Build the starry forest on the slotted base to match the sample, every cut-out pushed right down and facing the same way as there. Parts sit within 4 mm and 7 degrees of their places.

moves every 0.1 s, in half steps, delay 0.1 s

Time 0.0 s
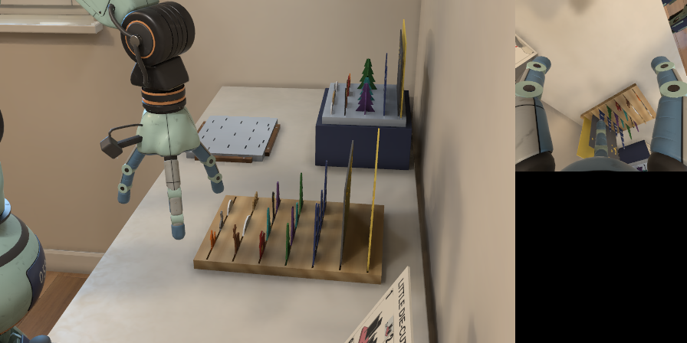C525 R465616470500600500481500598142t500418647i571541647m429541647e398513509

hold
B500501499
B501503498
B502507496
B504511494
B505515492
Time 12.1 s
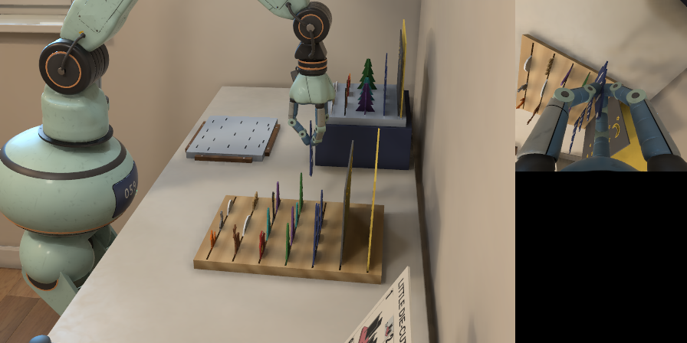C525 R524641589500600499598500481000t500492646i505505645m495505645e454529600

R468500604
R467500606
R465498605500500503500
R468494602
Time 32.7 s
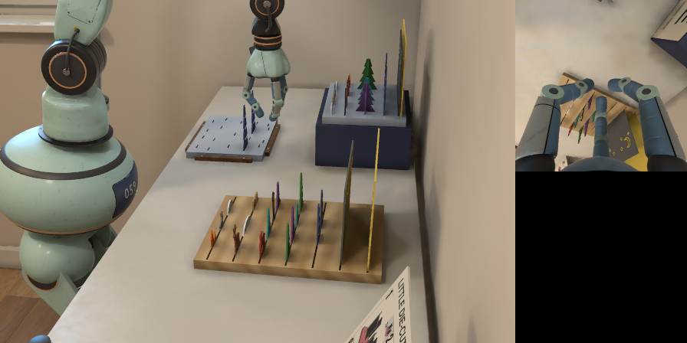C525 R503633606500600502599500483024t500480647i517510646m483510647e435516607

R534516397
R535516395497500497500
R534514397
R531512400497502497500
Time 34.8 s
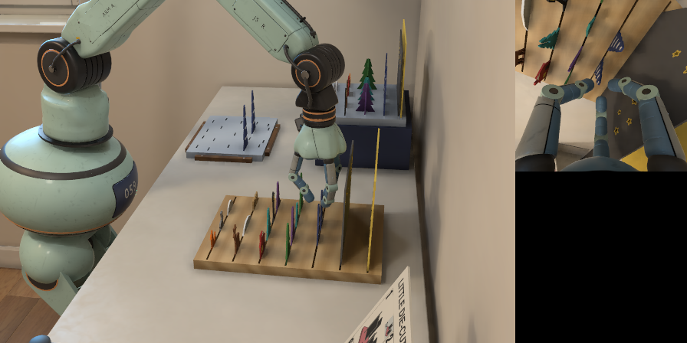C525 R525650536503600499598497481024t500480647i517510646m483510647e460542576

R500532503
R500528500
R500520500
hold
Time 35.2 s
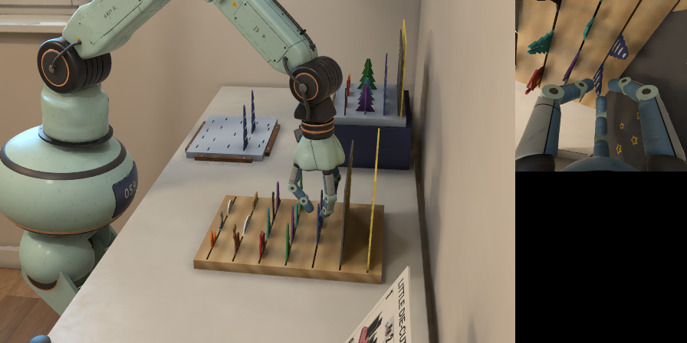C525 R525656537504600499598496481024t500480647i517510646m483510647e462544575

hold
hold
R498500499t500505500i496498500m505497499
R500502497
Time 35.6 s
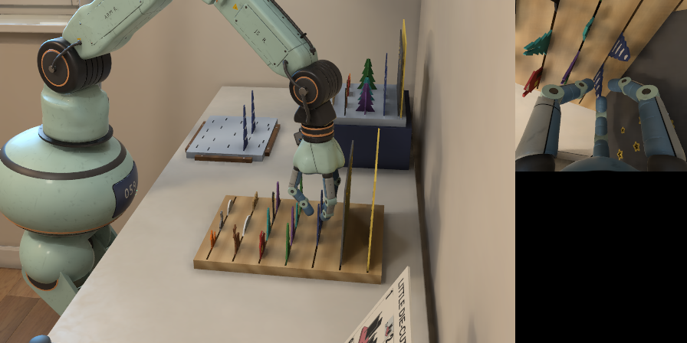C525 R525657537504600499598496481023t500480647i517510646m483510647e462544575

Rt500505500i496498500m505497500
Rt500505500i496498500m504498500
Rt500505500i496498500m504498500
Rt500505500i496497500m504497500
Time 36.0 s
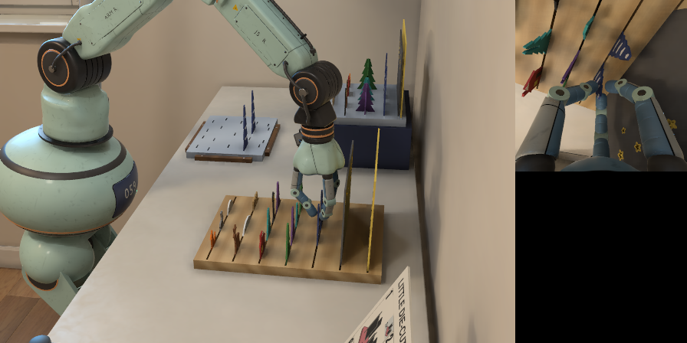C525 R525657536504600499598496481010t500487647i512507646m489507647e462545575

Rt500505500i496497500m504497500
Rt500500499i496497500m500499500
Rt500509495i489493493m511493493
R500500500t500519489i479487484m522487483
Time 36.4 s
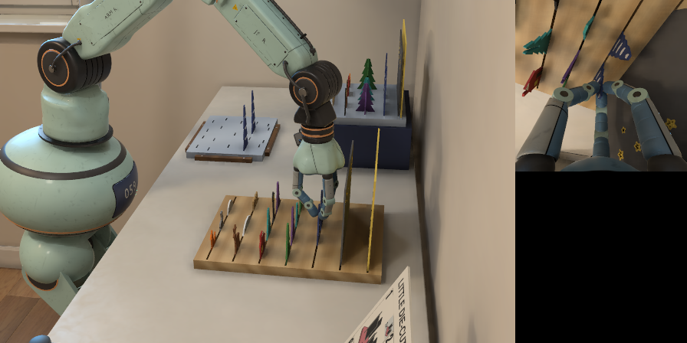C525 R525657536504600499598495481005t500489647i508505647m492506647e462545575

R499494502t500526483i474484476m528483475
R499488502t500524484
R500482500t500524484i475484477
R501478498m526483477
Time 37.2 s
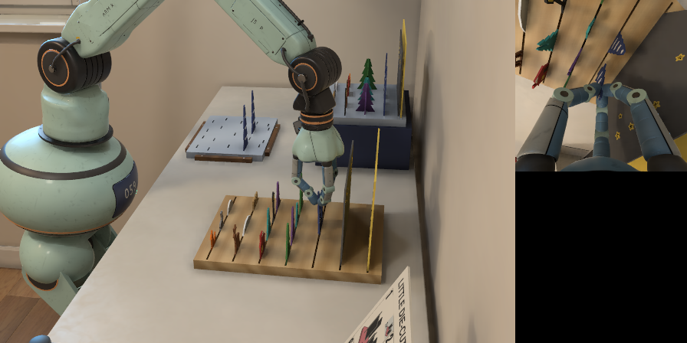C525 R525650536505600499598495481000t500492646i505505645m495505645e460541576

hold
hold
R500480500
R500460500
R500438503
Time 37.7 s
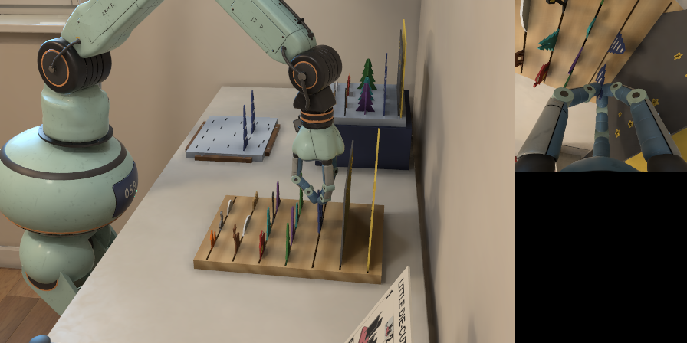C525 R525649536504600499598496481000t500492646i505505645m495505645e459541576

R499428507
R498430524
R493442544
R491460569
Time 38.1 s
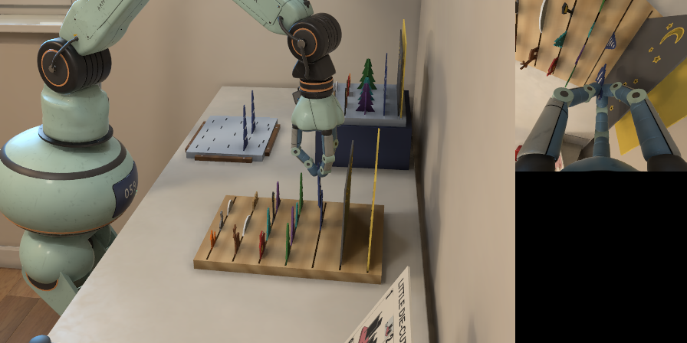C525 R525634539505600499598495481000t500492646i505505645m495505645e454534580

R488476590
R488494606500500503500
R487506610
R484510610
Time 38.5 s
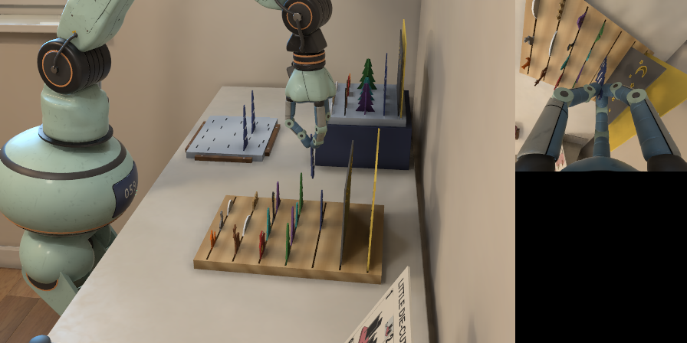C525 R522629557504600499598496481000t500492646i505505645m495505645e449527590

R481508608
R479510604
R479512606
R481514608
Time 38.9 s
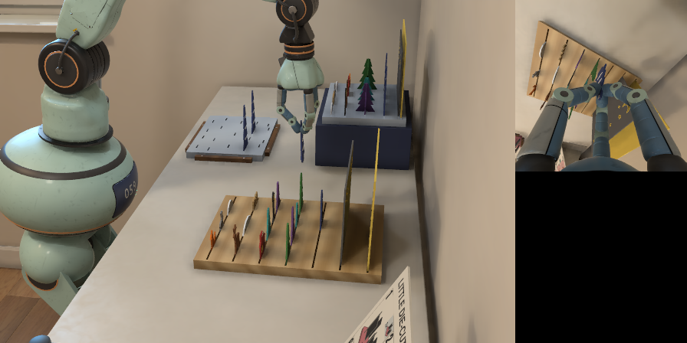C525 R518631581504600498598496481000t500492646i505505645m495505645e445522599

R479514606502500501500
R479516606
R478514605
R476512604502500501500
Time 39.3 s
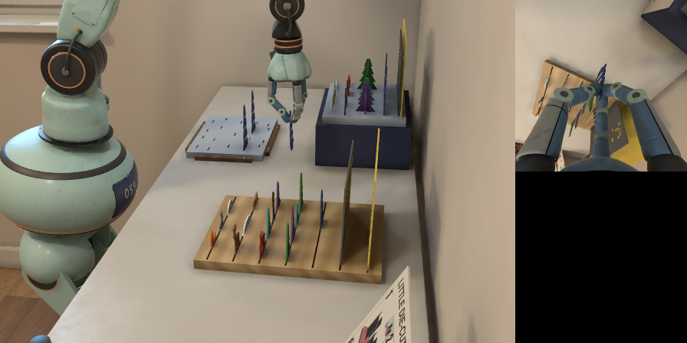C525 R514634605503600498598497481000t500492646i505505645m495505645e442520607

R475512605
R475514603
R473516598503498503500
R472514600
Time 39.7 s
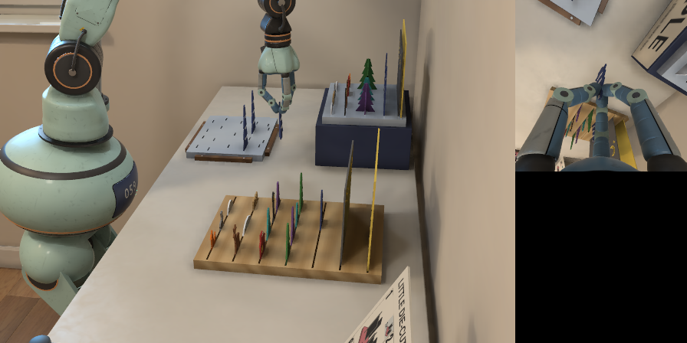C525 R508637628503600498598497481000t500492646i505505645m495505645e441519615

R468512602
R462514602502500501500
R458516601
R454522595
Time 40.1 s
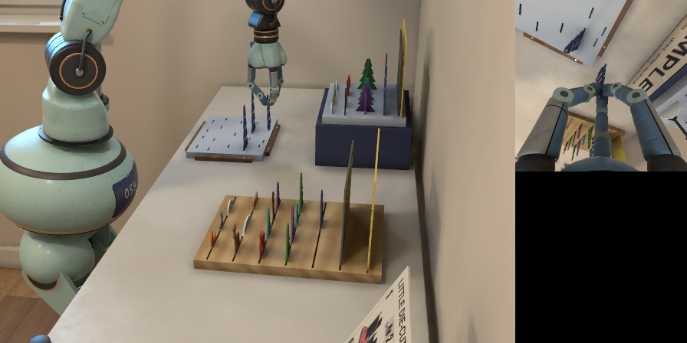C525 R501640650502600498598498482000t500492646i505505645m495505645e441520623

R455530580502500501500
R462540557
R474544536
R486542517
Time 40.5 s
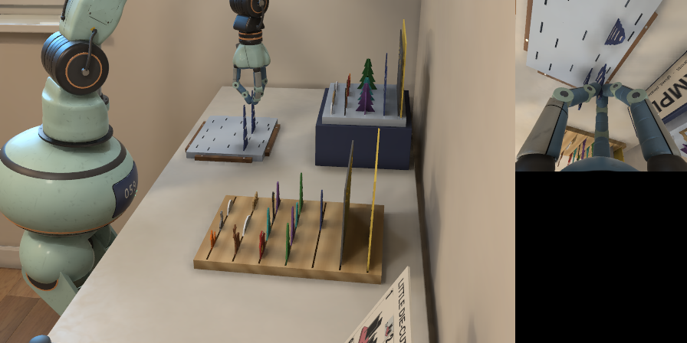C525 R492647668501600498598499482000t500492646i505505645m495505645e442523631

R496534505
R500520500502500501500
hold
hold
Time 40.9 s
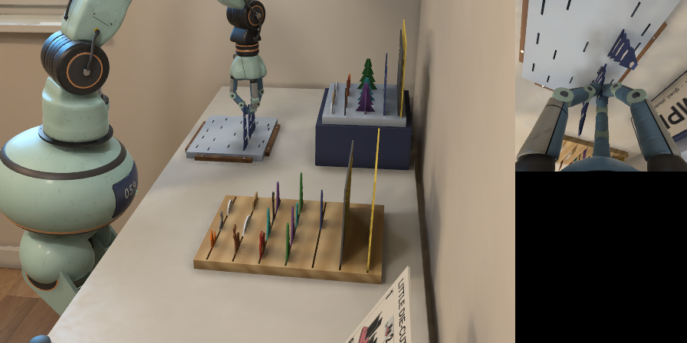C525 R490654670500600499598499482000t500492646i505505645m495505645e446526635

hold
R498502499
R498502496
R500502497502498501500
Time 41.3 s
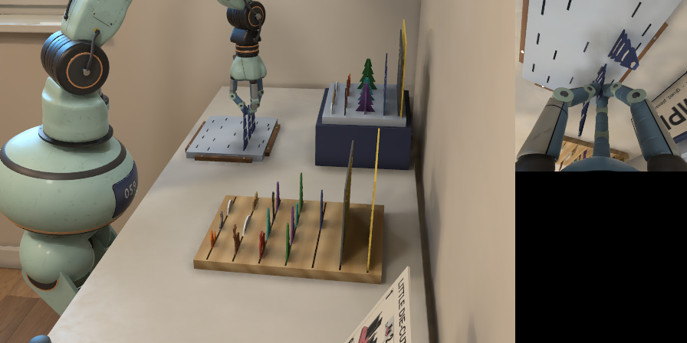C525 R490654670500600499598500482000t500492646i505505645m495505645e446526635

R500504500
R500508500
R498508499
hold
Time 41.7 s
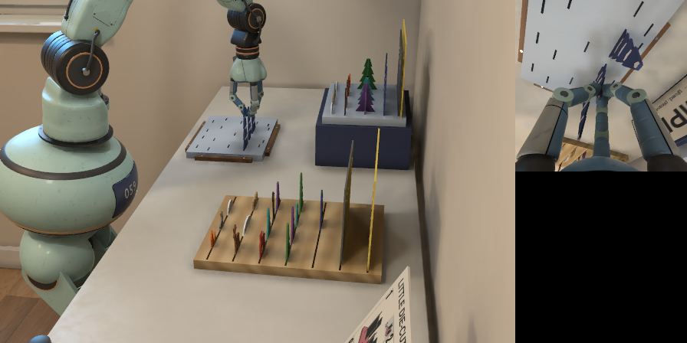C525 R490655670500600500598500483000t500492646i505505645m495505645e446526635

R500500500
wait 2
R500506500
R500514500
R500516500
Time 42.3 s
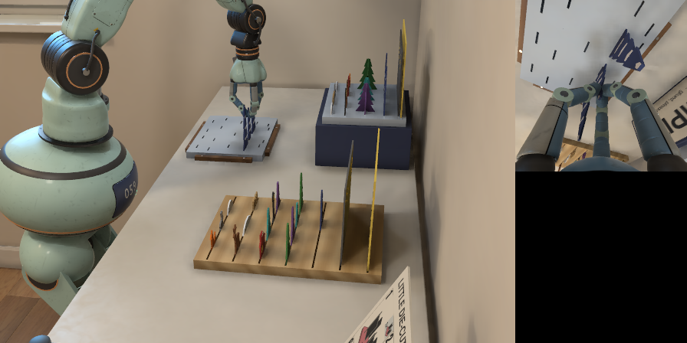C525 R490656670500600500598500483000t500492646i505505645m495505645e447526635

R500512500
R500506500
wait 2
Rt500512493i486491490m514491490
R500502500t500499500i499500500m501500500
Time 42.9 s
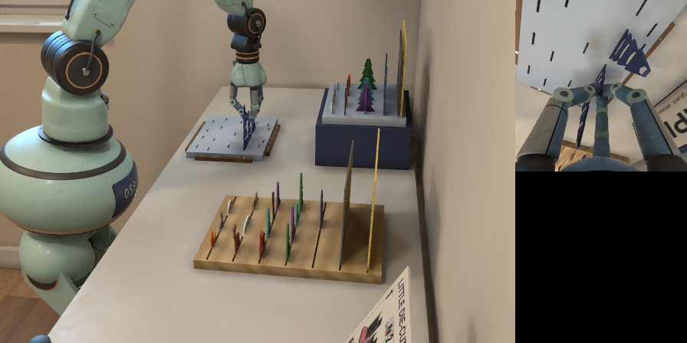C525 R490658670500600500598500482000t500492646i505505644m495505645e448527636

R500500500t500498500i502501500m498501500
R500496500t500497500i503502500m497502500
R500480500t500492500i507504500m492504500
R500462500t500490500i508503501m492504501
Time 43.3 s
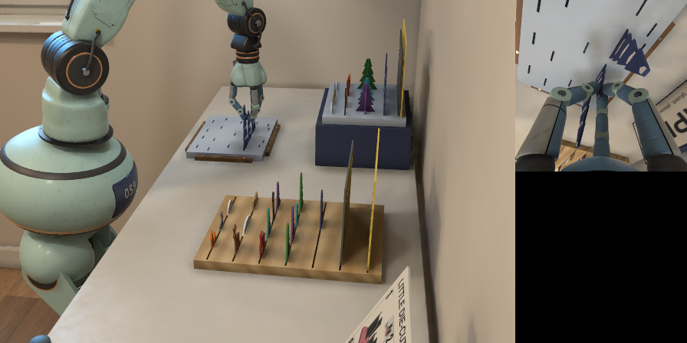C525 R490658670500600500598500482005t500488646i508506645m493506645e448527635

R505448494t500493500i507503501m493503501
R513442482t500498500i505501501m495501501
R528452461
R543466442
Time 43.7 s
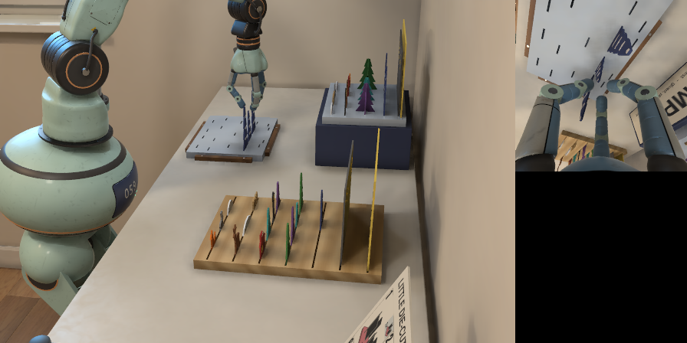C525 R491647668500600500598500483022t500480646i516510646m484510646e443523631

R554480425
R559492413
R558498405497502500500
R556498405
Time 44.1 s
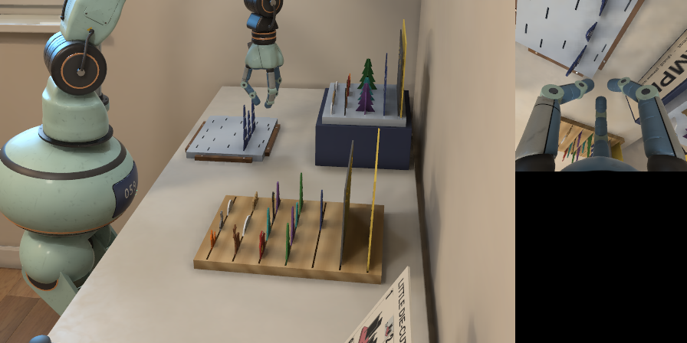C525 R502642652500600500598501483023t500480646i517509646m483510646e444522624

R550500403
R547500400
R547500400
R544502400
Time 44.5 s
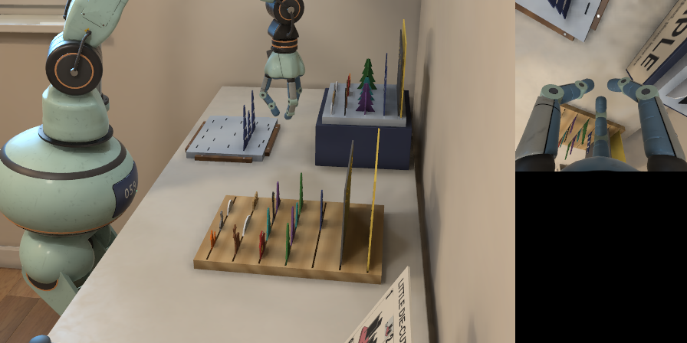C525 R513642631499600500598501482023t500480646i517509646m483510646e448524616

R539502396
R535500393
R529498393
R525496395
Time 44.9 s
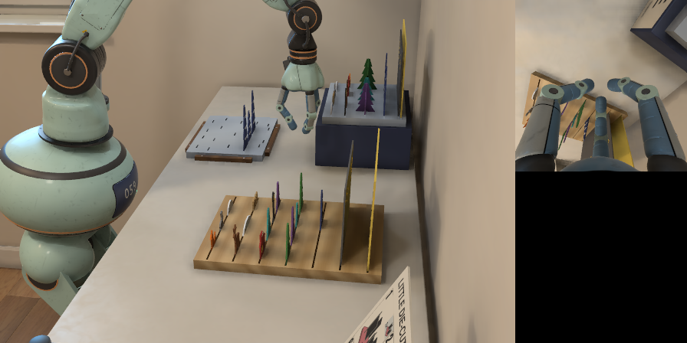C525 R522642608499600500598501482023t500480646i517509646m483510646e453527608

R519500392498502499500
R515502391
R513502393500500500500
R514500395
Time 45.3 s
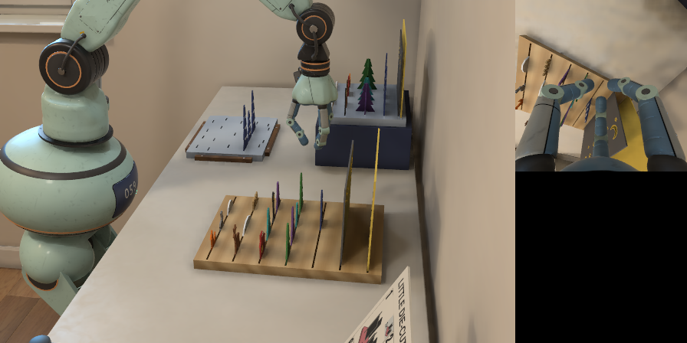C525 R526642584500600500598500481023t500480646i517509646m483510646e456530598

R510500397498500499500
R504504400
R499514415
R498524435
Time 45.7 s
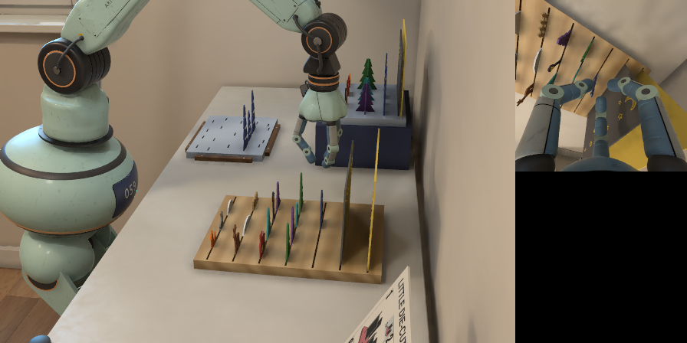C525 R528642561500600500598500481023t500480646i517509646m483510646e459535588

R500530460
R500530482
R501518493
hold
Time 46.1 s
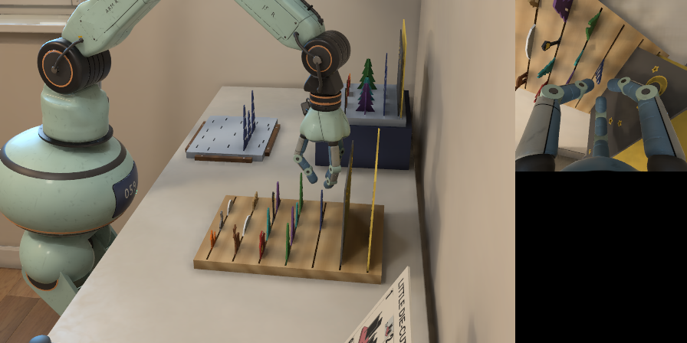C525 R528648551500600500598500481023t500480646i517509646m483510646e461539583

hold
R499510502
R497520500
R498528499
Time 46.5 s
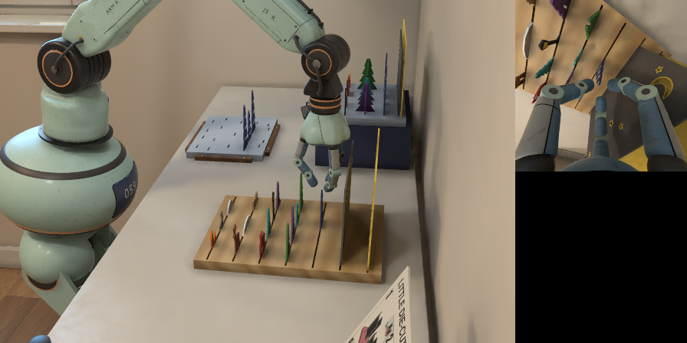C525 R528649551500600500598500481023t500480646i517509646m483510646e462540583

R500534500
R499528502
R500520500
R500510500
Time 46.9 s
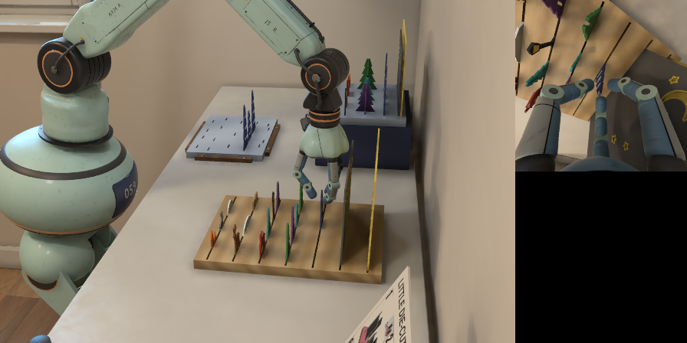C525 R528656551500600500598500481023t500480646i517509646m483510646e464543582

hold
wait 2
Rt500504500i496498500m504498500
hold
Rt500504500i496498500m504498500
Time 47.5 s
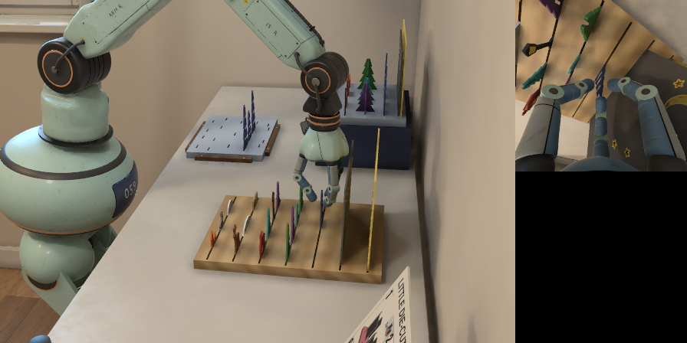C525 R528657551500600500598500481022t500481646i516509646m484509647e464543582

Rt500504500i496498500m504498500
Rt500504500i496498500m504498500
Rt500504500i496498500m504497500
Rt500504500i496498500m504497500
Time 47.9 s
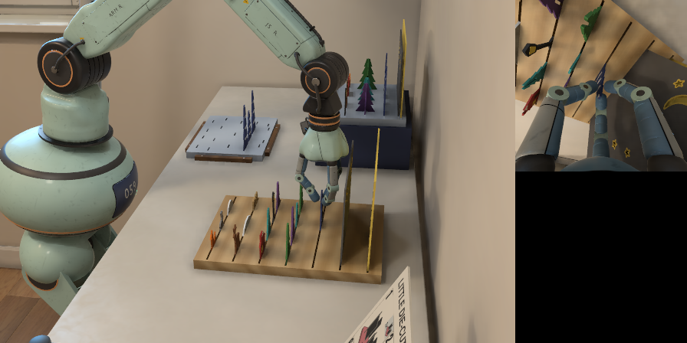C525 R528657551500600500598500481010t500487646i511506647m489507647e464543582

Rt500504500i496497500m505497500
R500496500t500501500i499499500m501499500
R500490500t500509495i489493493m512493492
R500484500t500518488i478487482m522486482
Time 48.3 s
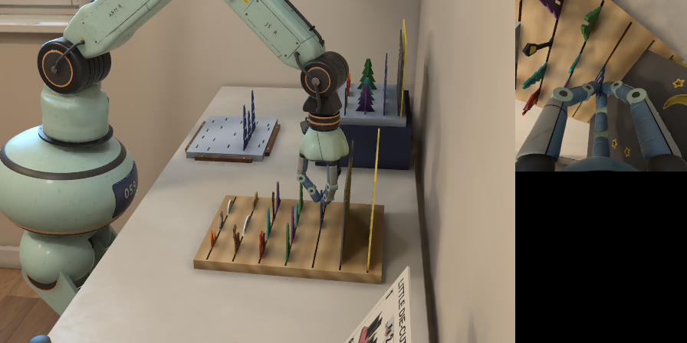C525 R528657551500600500598500481004t500489647i508505647m492505648e464543582

R499478502t500524484i472483475m528483475
R499476502
R500476500
R500482500
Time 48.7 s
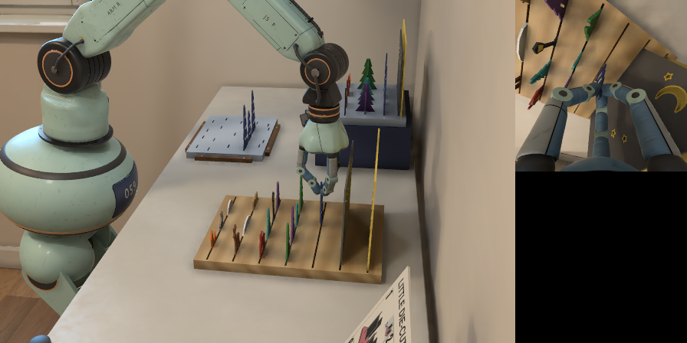C525 R527652551500600500598500481000t500491645i505504645m495504645e463541582

R500492500
hold
hold
R500484506
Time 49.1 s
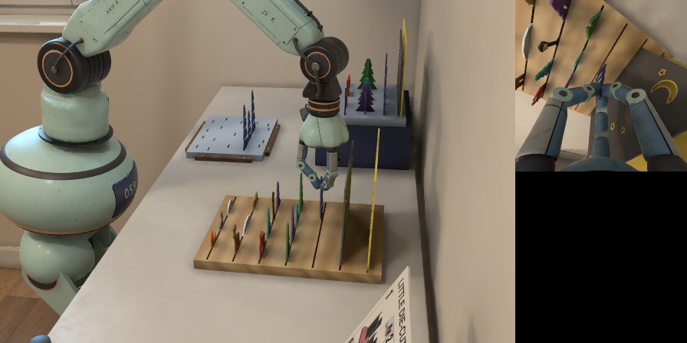C525 R527650551500600500598500481000t500491645i505504645m495504645e462540583

R501468514
R503460537
R503462558
R503470582
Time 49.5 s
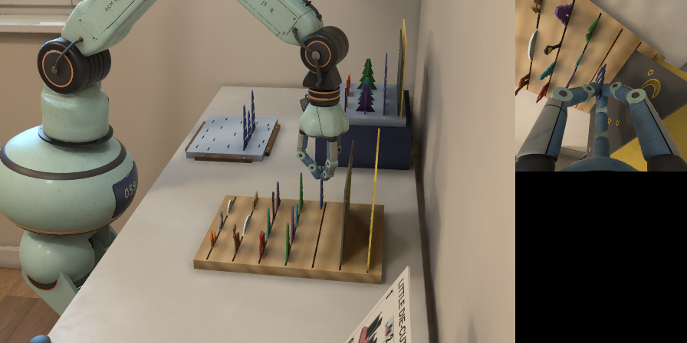C525 R528645555500600500598500481000t500491645i505504645m495504645e460537585

R504484596
R503492603502500501500
R502494605
R498492607
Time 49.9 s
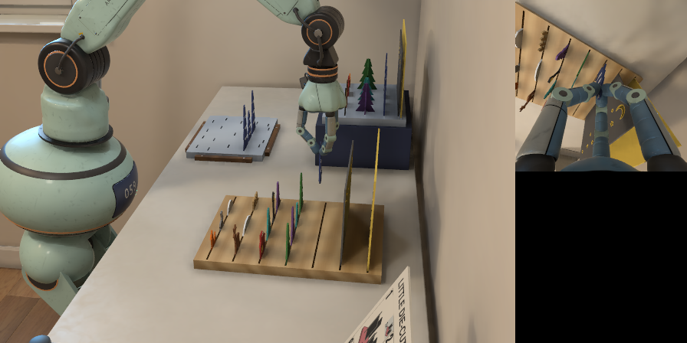C525 R529640575500600499598500481000t500491645i505504645m495504645e457532595

R492490607
R489488604
R489490604
R488494603
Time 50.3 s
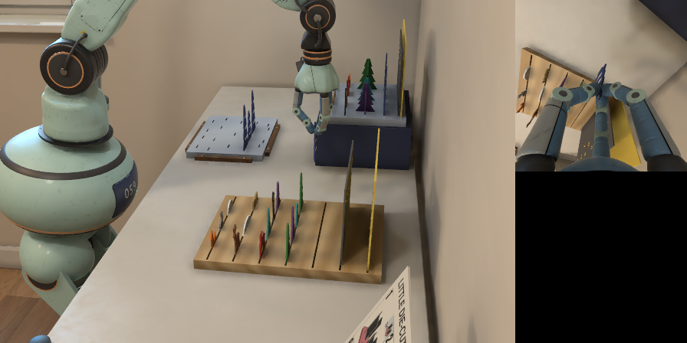C525 R527638598500600499598500481000t500491645i505504645m495504645e455528604

R485496603
R481496605
R479494604502498501500
R475492603
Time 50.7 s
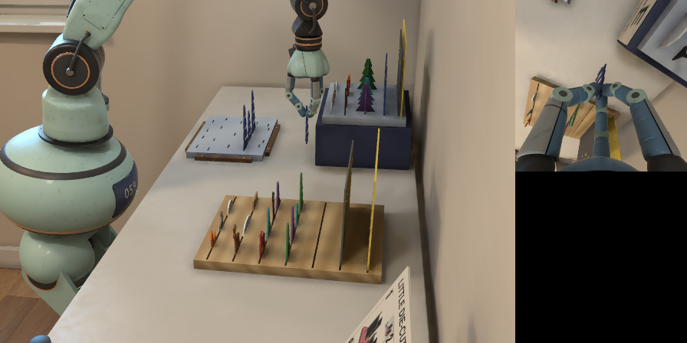C525 R524637621500600499598500481000t500491645i505504645m495504645e452526613

R472492603
R469492606
R469490603
R468492602
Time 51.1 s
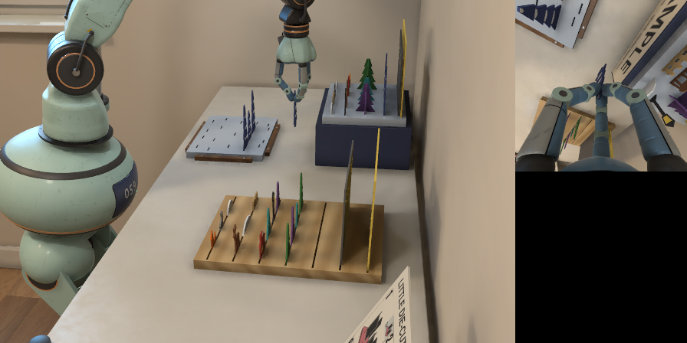C525 R518635644499600499598500482000t500491645i505504645m495504645e450525621

R466494600
R465494599
R462494596
R459498597
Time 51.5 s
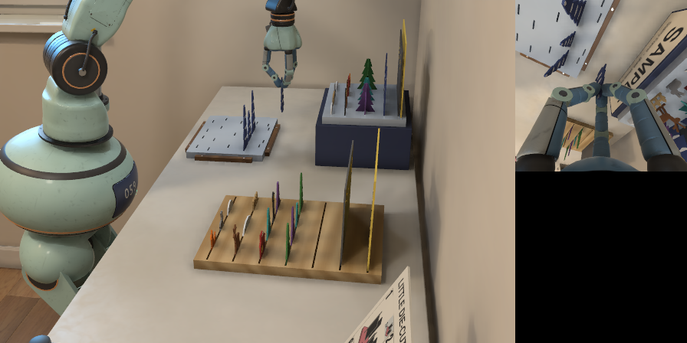C525 R511633667499600499598500482000t500491645i505504645m495504645e447525630

R459502594
R457514592500498503500
R456526584
R464542566
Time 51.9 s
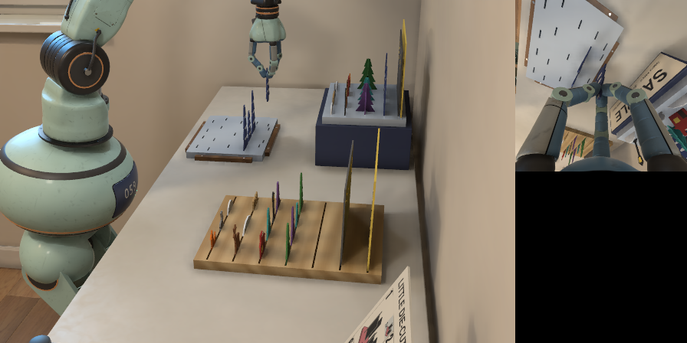C525 R502634688499600499598501482000t500491645i505504645m495504645e446527639

R472552547
R485558527
R494558510
R497548500
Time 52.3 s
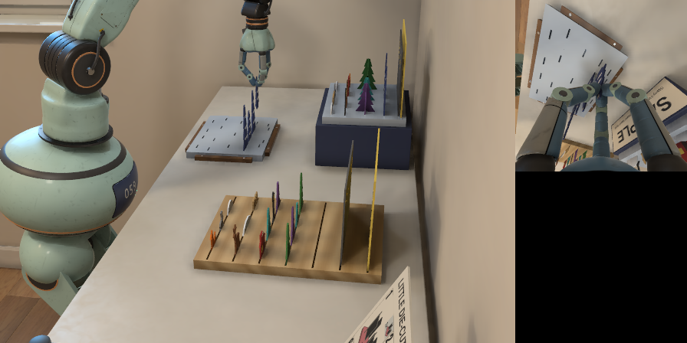C525 R496645699498600499598501483000t500491645i505504645m495504645e448532648

R497536497501500498500
R497518497
hold
R501500498
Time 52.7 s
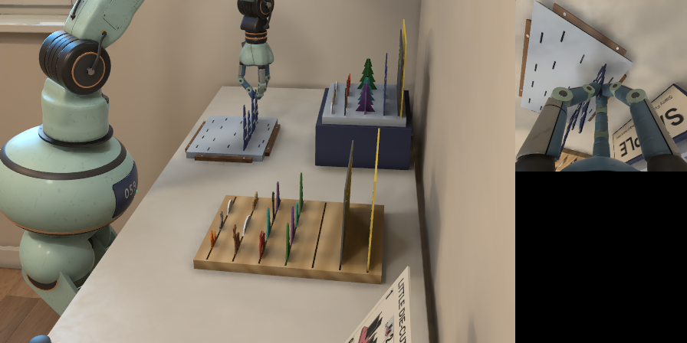C525 R495653699499600500598501483000t500491645i505504645m495504645e450535650

hold
hold
hold
R500504500
R500508500
